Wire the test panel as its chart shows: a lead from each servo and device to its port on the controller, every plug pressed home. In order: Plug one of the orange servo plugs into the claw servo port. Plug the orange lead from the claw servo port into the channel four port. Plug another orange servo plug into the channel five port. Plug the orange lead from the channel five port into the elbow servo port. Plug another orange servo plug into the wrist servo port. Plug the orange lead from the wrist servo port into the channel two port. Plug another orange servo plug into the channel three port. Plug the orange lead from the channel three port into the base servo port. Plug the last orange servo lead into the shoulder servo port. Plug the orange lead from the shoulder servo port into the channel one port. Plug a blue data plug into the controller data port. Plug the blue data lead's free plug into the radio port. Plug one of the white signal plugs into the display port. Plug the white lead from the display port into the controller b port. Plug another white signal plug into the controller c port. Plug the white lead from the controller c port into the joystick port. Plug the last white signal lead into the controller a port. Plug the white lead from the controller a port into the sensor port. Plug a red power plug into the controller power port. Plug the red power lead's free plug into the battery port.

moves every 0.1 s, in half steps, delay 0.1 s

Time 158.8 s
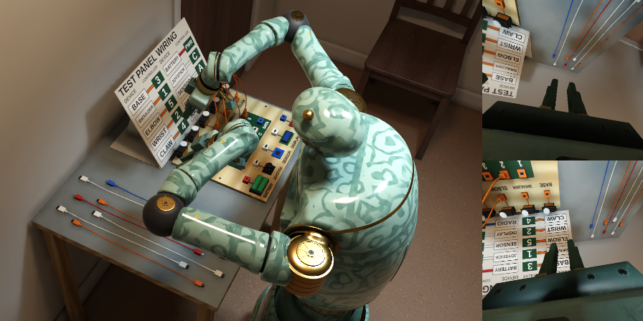C550 R489799544462592510474500403020e560750591 L488799496436574518470498404020e483757425

R529530420492506470500 L437526445458552517500
R533534406491506464500 L427532435448560521500e491584402
R537538401489506462500 L421534431444564523500e502576394
R540540399487506460500 L419536429442566525500e510552390
R540540399485506460500 L419536431440566525500e516528394
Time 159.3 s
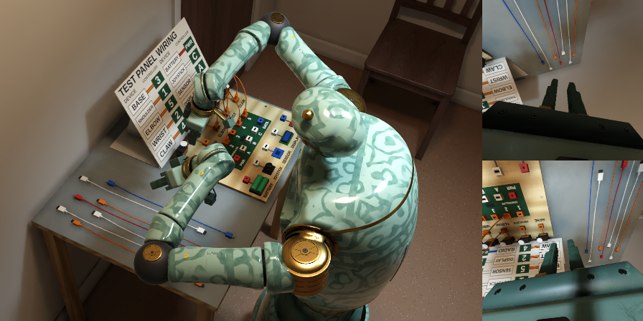C550 R496807524489599504469500405020e544747581 L470806482433572521435458436020e480774404

R538538399485506462500 L423536437440564525500e517510408
R537538401485506462500 L427536447440564527500
R537538403485506462500 L431536461438566529500
R537538403485506464500 L436534475436566529500
R537538405485506464500 L440534485436564529500
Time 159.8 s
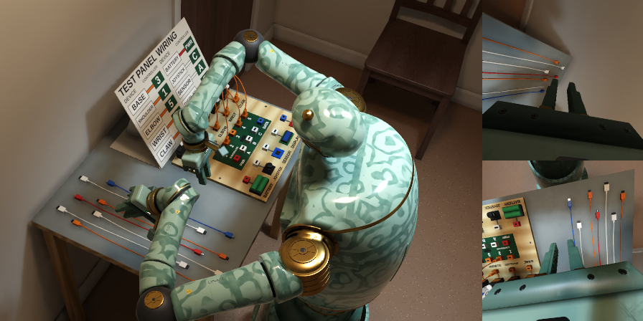C550 R506817497525596491464500407020e528752564 L450817467430567525434426512020e484777381

R537538405485506464500 L444536489436564529500
R537540407483506466500 L444538491436564531500
R535544413483506466500 L444536493436562533500e496478504
R531558428484506468500 L448536501434562533500
R527574446484504470500 L452534509434560533500
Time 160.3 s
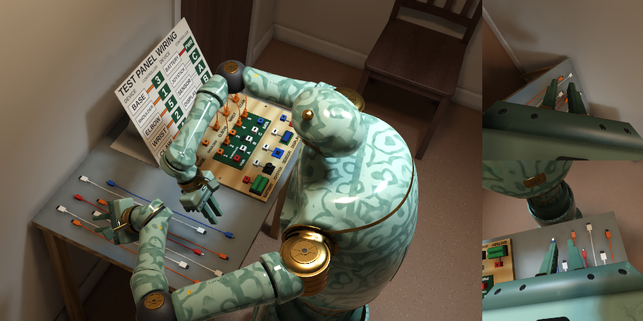C550 R515828472554581476459501409020e518767548 L434827464427562529483443580020e484774379

R521586466486502472500 L458534517438556531500
R516590482488502476500e516600468 L464530521442552529500
R512570492490502484500e522586480 L474520520456540523500
R508546496494500490500 L484512514472524516500
R504522498 L492504506488512508500
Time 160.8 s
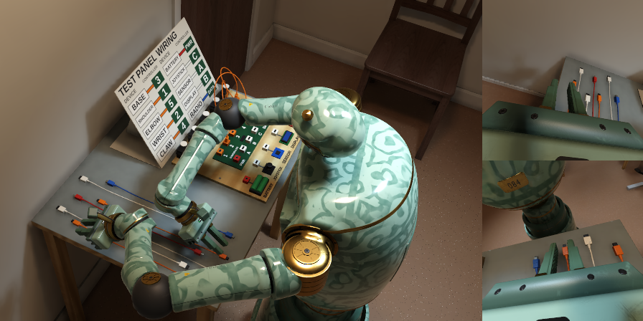C550 R520848463571562467457501410020e520791538 L423836468426558533536493593020e482770387

L500502502
L502498500500500500500
hold
L500498500
hold
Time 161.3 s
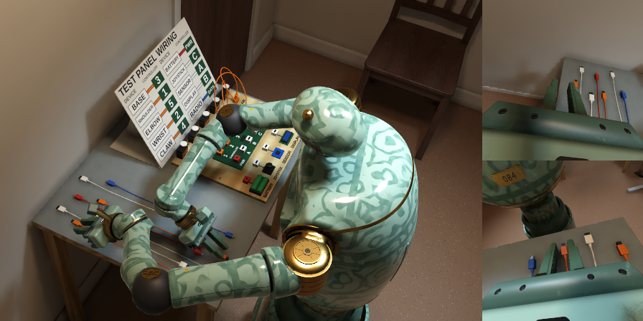C550 R520851463572560467458500409020e521793536 L422836469426558534541500591020e481770389

R500500500
hold
R500500498
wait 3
R502506500500496500500
R504510500500494500500e506516490
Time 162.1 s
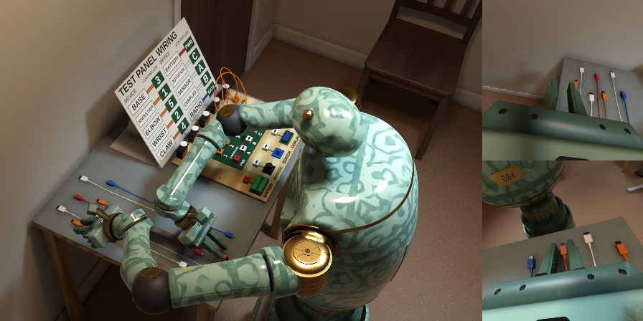C550 R520851463572560466458500409020e521793536 L422836469426558534541500591020e481770389

R504512500e508522492
R502514500e508520494
R502514500
R502512500
R500508500
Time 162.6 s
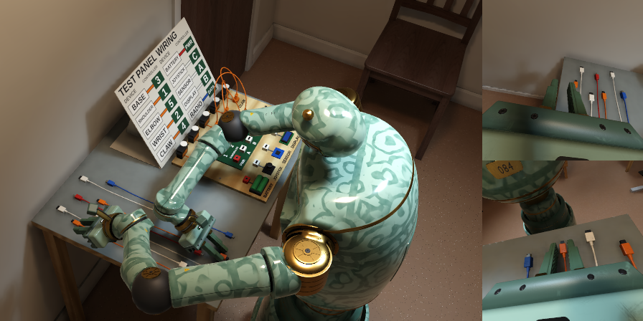C550 R521855463573560468460500408020e523798534 L422836469426558534541500591020e481770389

R500506500
hold
R502502500
R502502500500498500480
hold
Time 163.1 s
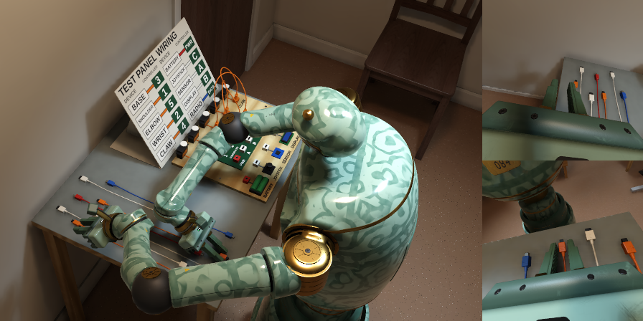C550 R520856463573560468460500408020e523798534 L422836469426558534541500591020e481770389

R502502500500500500500
hold
hold
hold
R502498500504500506500 L502498502
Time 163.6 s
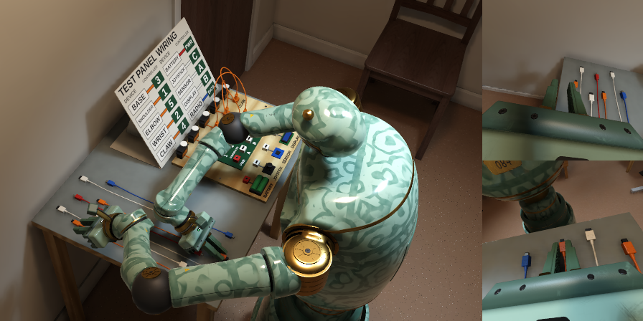C550 R520856463574560468461500408012e523798533 L422836469426558534541500591020e481770389

R502494498506500516500 L504498508
R500486498510500526500 L508498514
R498480500513500534500 L512500520
R500480500515500540500 L513506534
R500480498515500540500 L515512550
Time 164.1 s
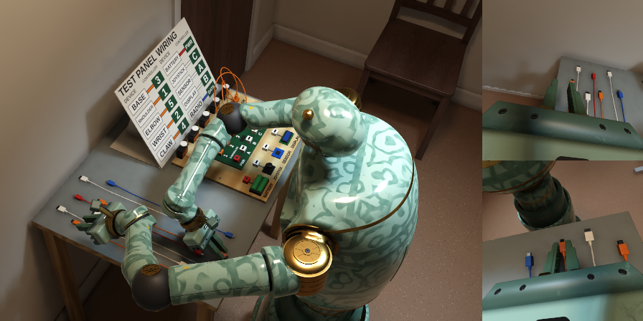C550 R520853463559577475461500408012e521793538 L424837472426558534541500591020e481770391

R500482500515500538500 L521518570500502502500e495518564
R500484500513500534500 L525526586e499524580
R500486500514500532500 L527532592
R500486498514500532500 L527534594500502500500
R502488498512500528500 L525540582
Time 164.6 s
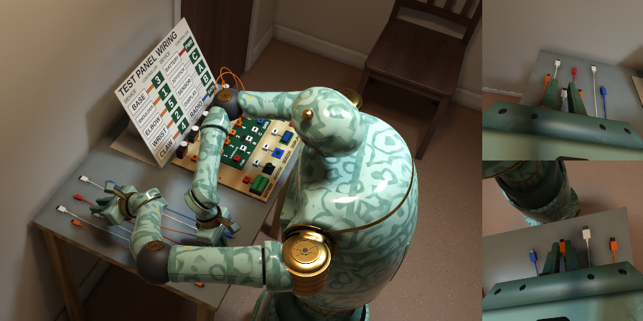C550 R520850463529595487461500408012e518782539 L429844493426557534542500591020e481776409

R502490498508500520500 L521544564
R500494500506500512500 L513540540
R500498500504500506500 L506530518
L500514504
L502504500
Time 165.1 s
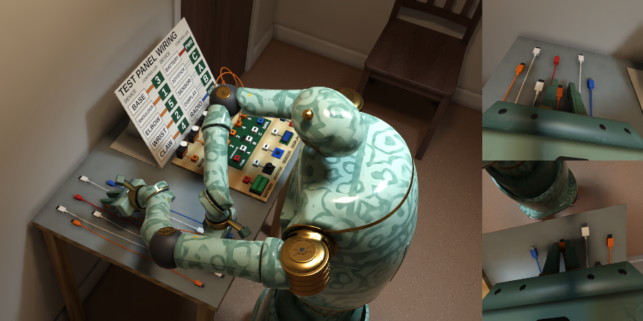C550 R521848463516598493461500408012e515775536 L433854505426558535542500591020e486785424

hold
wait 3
L500500498
L498498498
hold
L500498500
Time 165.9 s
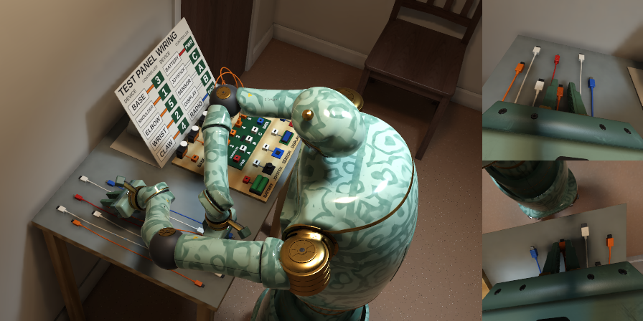C550 R521848463516598493461500408012e515775536 L433854505426558535542500591020e486786424

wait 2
L504502498
L508504496500502500500
L506506496
L502506498
L502510500
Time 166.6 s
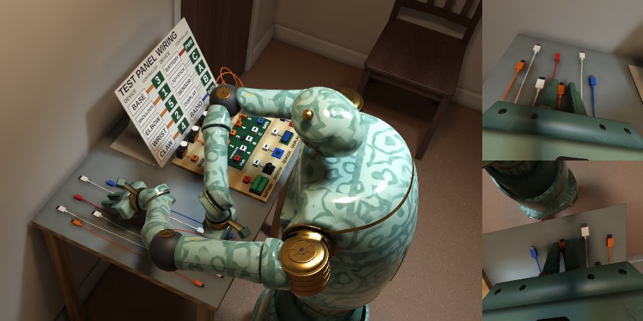C550 R521848463516598493461500408012e515775536 L434855504426558535543500590020e486786423

L502512500
L500512500
L500510500
L500510500
L502508498
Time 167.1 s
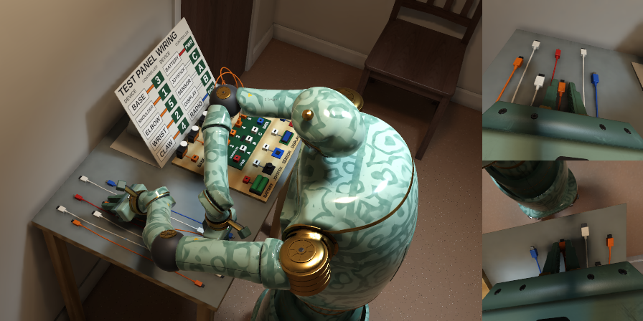C550 R521848463516598493461500408012e515775536 L434858504426558535543500590020e487788424

hold
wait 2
L500502500500500500480
hold
hold
L500502498
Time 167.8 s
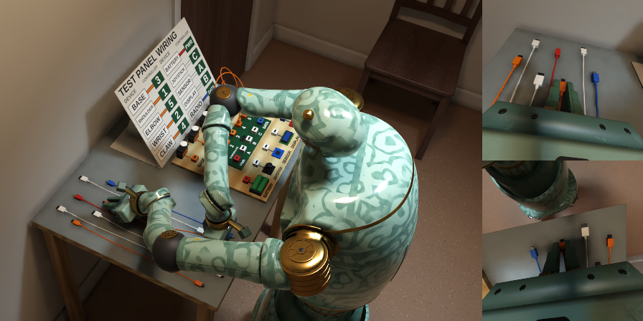C550 R521848463516598493461500408012e515775536 L434859505426557536543499590012e487789424

hold
hold
R500488510500500502500 L506488490
R498472522502500504500 L512472480500496496500e486474476
R491452544504500508500 L519446464512488488500e477462452
R487440564506500512500 L523428448524478480500
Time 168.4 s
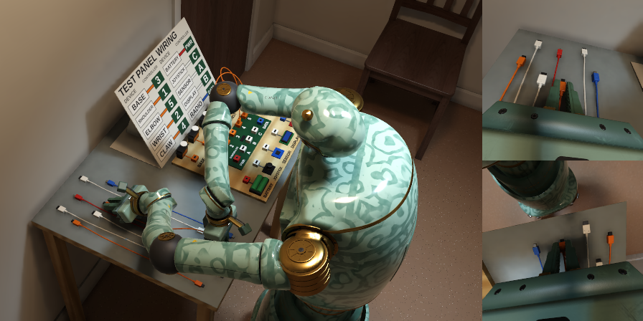C550 R520846465515599494460500408012e516773538 L435856502426558535542499591012e486787421

R481432582508500516500 L523416432542462471500
R477430592510500518500e529434574 L519416426555450463500
R473434592510500520500 L519420428561442461500
R469438588512500520500 L519424436563436461500
R465446577512498520500 L519432456565432463500e507500450
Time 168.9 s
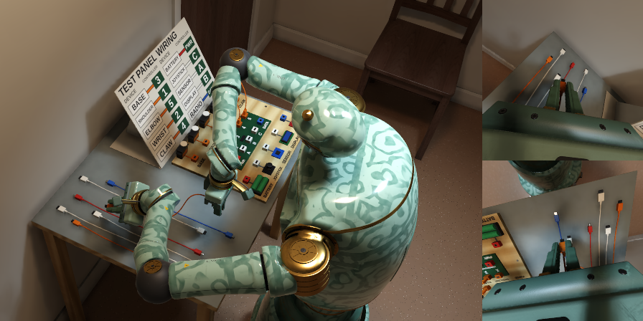C550 R515829486499600499461499408012e522756557 L440836486431564533502456590012e482780398

R459452567512496520500 L520440478567430465500e506504478
R453458559510496522500 L524448494568428467500e504514498
R451460553510496522500 L526452502568426469500e502518510
R453462549510494522500 L526452506566426471500
R451460551510494524500 L524450506568424471500
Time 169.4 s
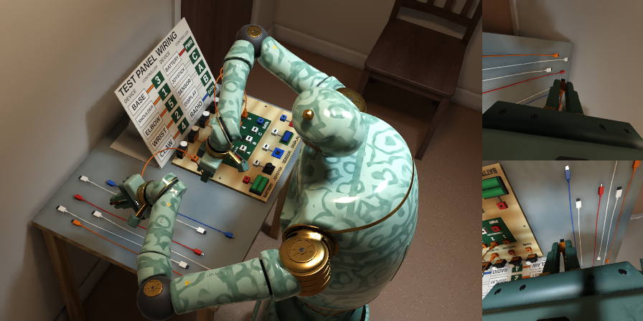C550 R504816504480598508463500407012e531747568 L446821480433568529439427531012e483782391

R451462551510494524500 L526450506568424473500
R451462549508496522500 L526452506568426473500
R451462549508496522500 L526454506568424475500e502508532
R453462549508494522500 L524454506566426477500e499502534
R455464549508494522500 L524452506564428479500e497502534
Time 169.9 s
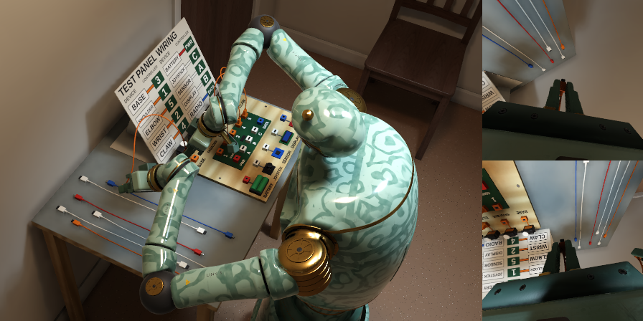C550 R491806517460591513468500405012e539745576 L452808481432570524432454443012e484787398

R459468543508496520500 L522458504560434481500e498500532
R470476532506498516500 L516470504544450485500
R482482520504498510500 L512480502528468490500
R494492510 L506490500514484496500
R498496504500500502500
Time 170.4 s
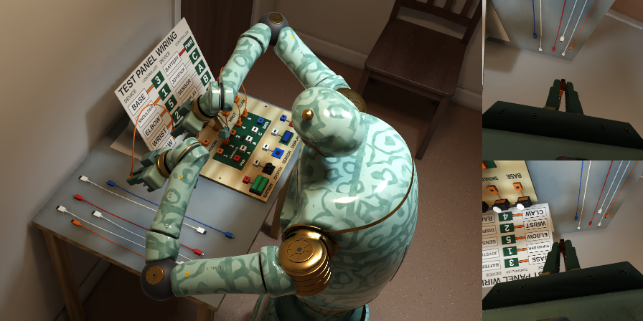C550 R481799527446583516472500404012e545746581 L457799482432571520470498405012e483786405

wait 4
R502500498
hold
R502500498
hold
hold
hold
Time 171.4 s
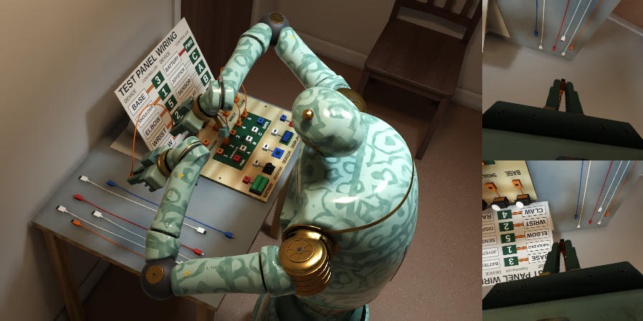C550 R481799527445582516472500404012e546747582 L457799482432571520472500404012e483786405

B498495496
B494485490
B489474483
L506496506 B485465477
B483460473
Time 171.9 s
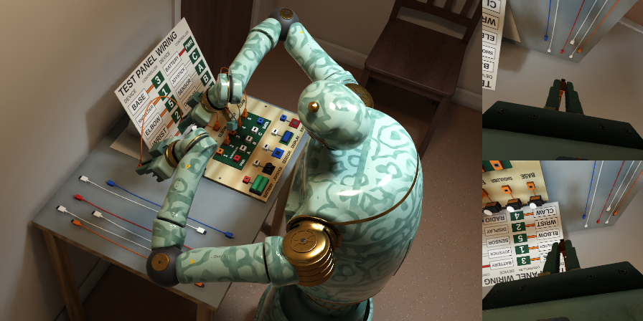C550 R489799538446582518468500405012e553746588 L463799494433571523468500405012e486786413

B483458472
B483459473
B484462475
B487469479
B491478485
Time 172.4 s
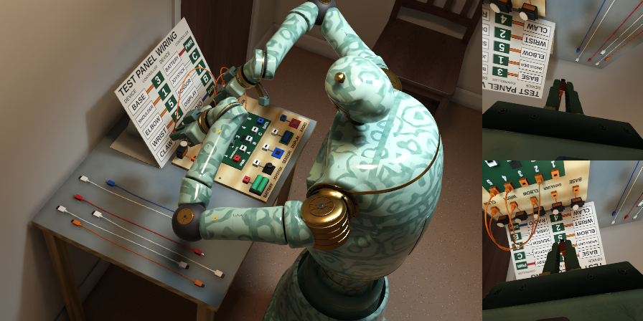C550 R513799566448582523459500409012e581747610 L483798525435571529460500409012e497786442

B496489493
hold
hold
hold
hold
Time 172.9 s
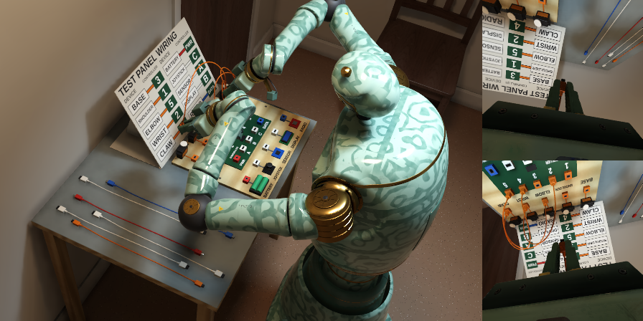C550 R517799571448582524458500409012e590747615 L487799530436571530458500409012e501786450

hold
hold
hold
hold
R510512504 L506506508500500498500
R522528508500500502500 L514514518498500496500
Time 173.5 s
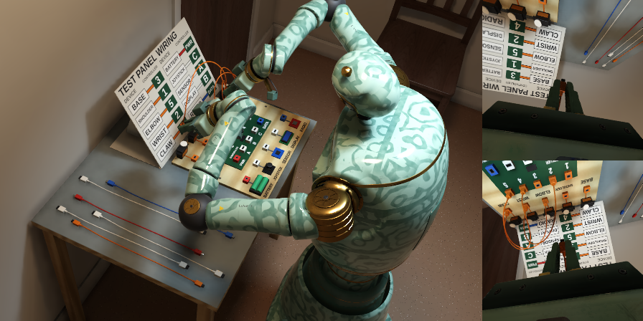C550 R517799571448582524458500409012e589747615 L487799530436571530458500409012e501786450

R540550517 L523526534496500494500
R552570523502500504500 L531536546496498492500
R550586525 L533546548496498490500
R538596523502500502500 L527550542496500490500
R516604516 L518550528496500488500
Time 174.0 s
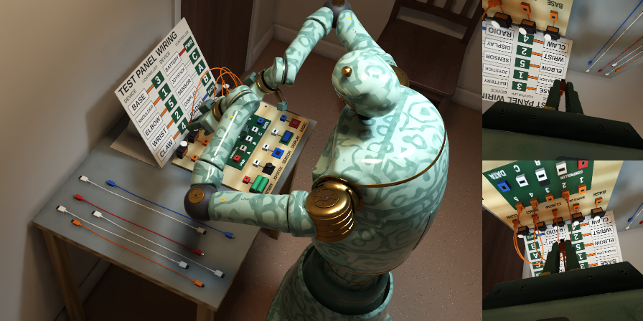C550 R527814576446581525458500409012e598757620 L493807539440576527459500409012e504788460

R498608512 L512548516494500488500
R490598508500498502500e492552494 L508538508496498492500
R492584506 L504526504498498494500
R496556502 L502512500
R498530500 L502504500
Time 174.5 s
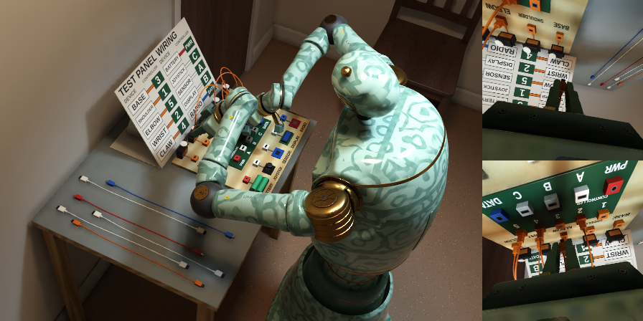C550 R527841579446580525458500409012e598772620 L496818544447582523460500408012e507793464

R500512498
R500504500
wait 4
R500498500
L502498500
R500498500
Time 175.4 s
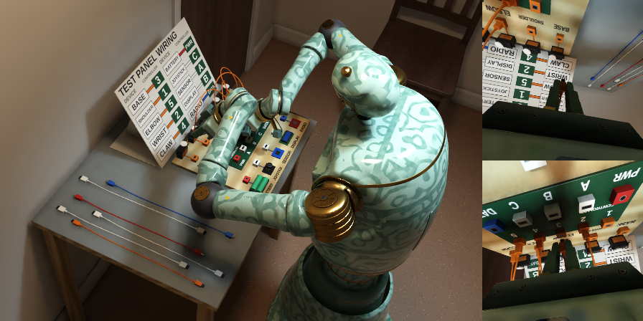C550 R527845579446580525458500409012e598775619 L496819544447582523460500408012e507793464

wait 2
R498502502
R496508504
R498510502
R500508498
R502506498
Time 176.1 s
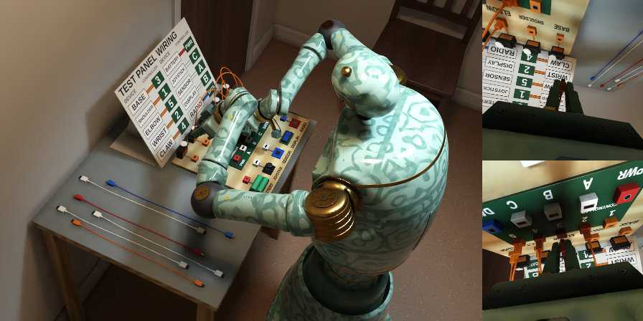C550 R526846580446580525458500409012e598776619 L496819544447582523460500408012e507793464

R502506500
R502508500
R502508500
R500512500
R502516500
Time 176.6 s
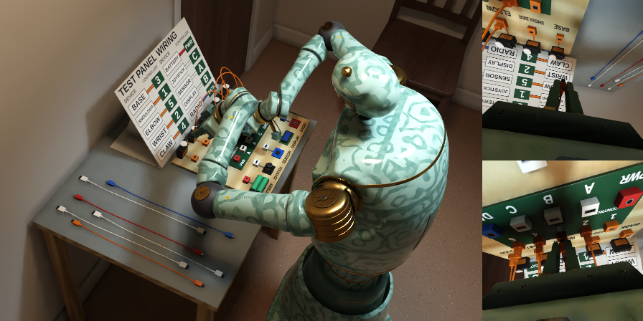C550 R526848580445580525458500409012e598777619 L496819544447582523460500408012e507793464

R502520502
R502518502
R502512502
hold
hold
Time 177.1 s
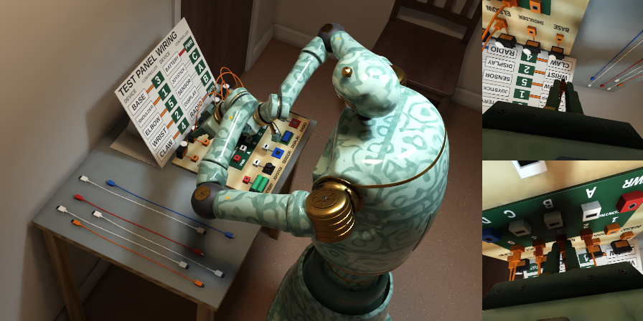C550 R526849580444579526458500409012e598778619 L496819544447582523460500408012e507793464

R502506502
R502500502498500496510
R502500502500500498508
hold
hold
R502496498
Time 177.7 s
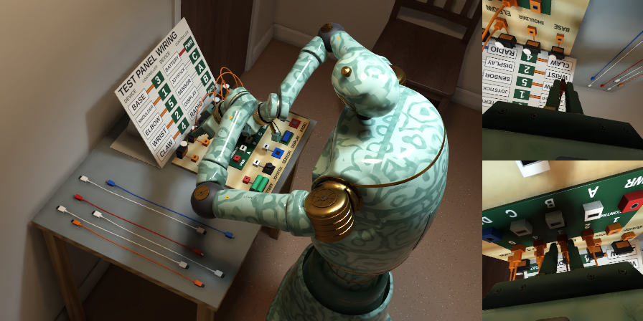C550 R526850580445580525458500409020e598778619 L496819544447582523460500408012e507793464

R508488496
R516472494498500498500e508480506
R524446490498500496500e510462510
R530422488496500492500
R530400490494502486500
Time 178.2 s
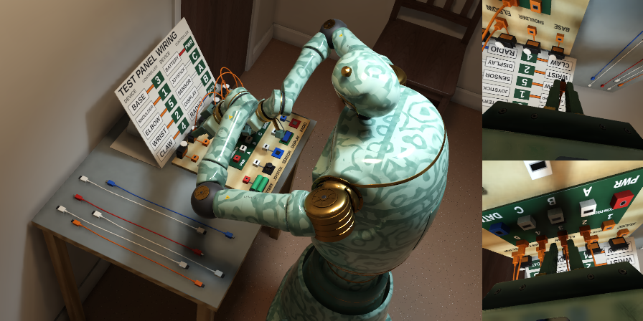C550 R529843579446581525458500409020e599774620 L496819544447582523460500408012e507793464

R530386494492502482500
R528378498492500480500 L504502502
R526380502492500480500 L508506506
R524388514492500486500e538428501 L514522514
R522404524496500490500 L518542520
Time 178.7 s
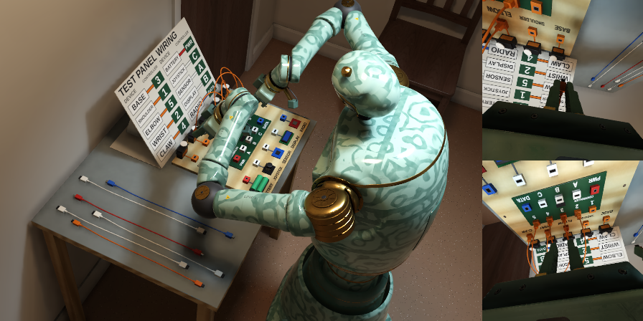C550 R537814578459589519458500409020e606755622 L497819545447582523460500408012e508793465

R516432524498502494500 L514568522500502500500
R510458518 L504588520
R504480510 L494594514
L492584506
L496560502
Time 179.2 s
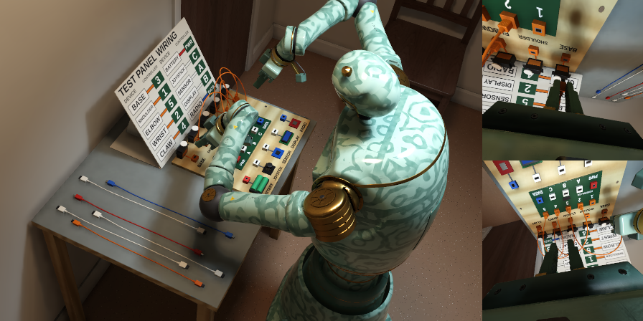C550 R541798583463591517458500409020e614747623 L499838550448582522460500408012e513801467

L498534500
L500516500
hold
hold
hold
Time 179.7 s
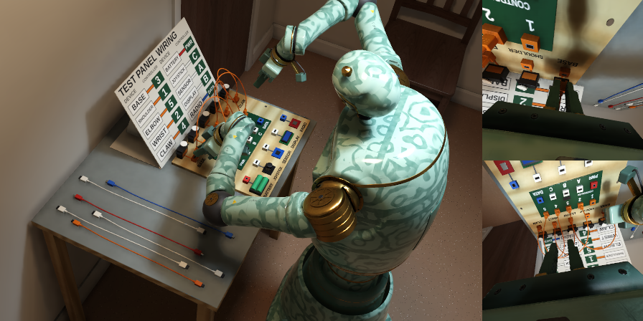C550 R541798583463591517458500409020e614747623 L498848550448582523460500409012e515804466

L498504498
L496510498
L496512498
L500508500
L502506500
L502506500
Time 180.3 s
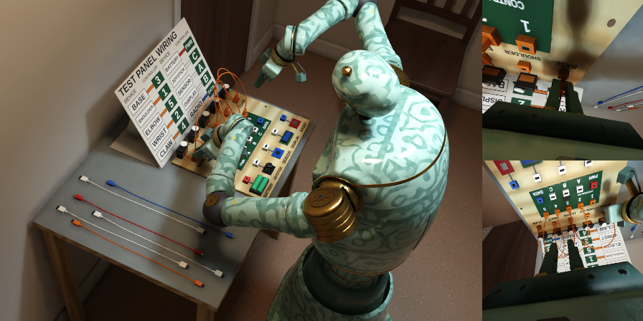C550 R541798583463591517458500409020e614747623 L497850550448582523460500408012e515805466

L500508498
L500510498
L500512498
L500516498e498500500
L500520498
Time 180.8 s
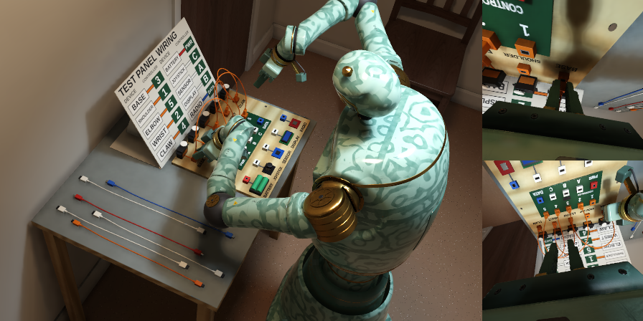C550 R541798582463591517458500409020e614747623 L497851550447581524460500409012e516805466

L500520498
hold
hold
hold
L502506498
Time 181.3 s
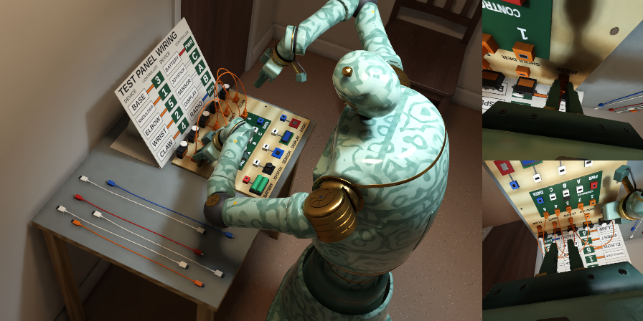C550 R541798582463591517458500409020e614747623 L497853550447581524460500409012e515805466

L504502500498500498510
L504500500498500498508
hold
hold
L502498500
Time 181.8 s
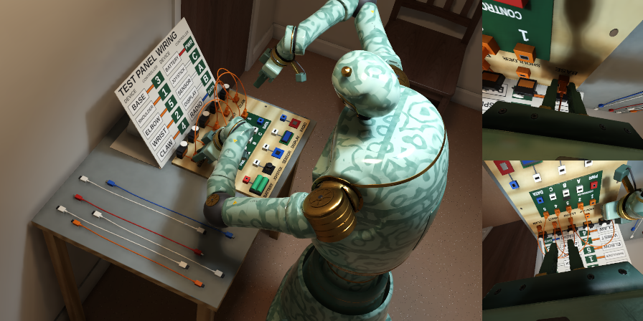C550 R541798583463591517458500409020e614747623 L498853550447582523460500408020e516805466

L508488498
L514474494
L520448490
L524422488502500502500e488484498
L522400490502500506500e484474504
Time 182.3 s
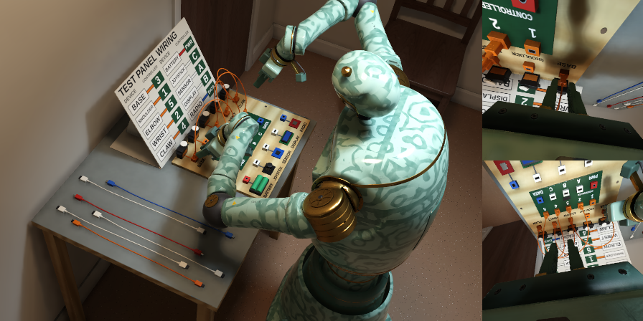C550 R541798583463591517458500409020e614747623 L501845549448582524459500409020e515805466

L516384492502500508500e486468512
L512378494504500508500e488464518
L510378496504500510500e486456522
L510382496502502510500e482444524
L508390496502502508500e472416518
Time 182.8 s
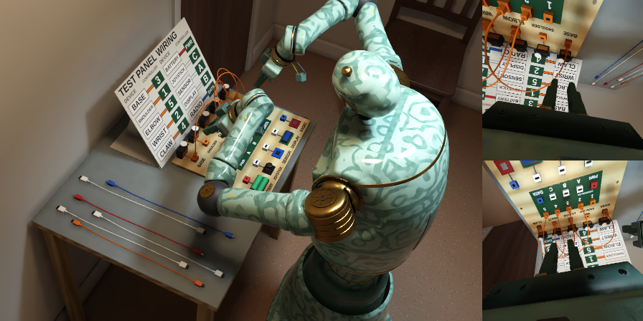C550 R541798583463591517458500409020e614747623 L505814547442577527458500409020e511796469

L506418496502500506500e470408510
L502446496e476422502
L500474498e488456500
L500490500500500500500
L502498500
